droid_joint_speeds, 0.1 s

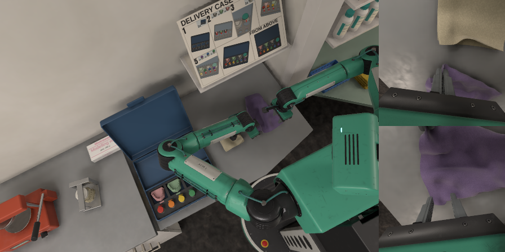R joints 73 37 -100 118 -112 77 -5, 441 -107 39, -1 3 -100, 100 0 -1, 38. L joints 78 33 -109 116 69 -55 -1, 440 35 31, 0 -31 -95, 100 0 0, 2. Torso joints 731. Base. Camera 56 383 1365, 39 -5 -92, -43 -89 -14

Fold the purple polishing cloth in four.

[-0.08, -0.02, -0.04, -0.07, -0.09, -0.06, -0.02, 0.65, 0.00, 0.00, 0.00, 0.00, 0.00, 0.00, 0.00, 0.99, 0.000, 0.000, 0.000, 0.00]
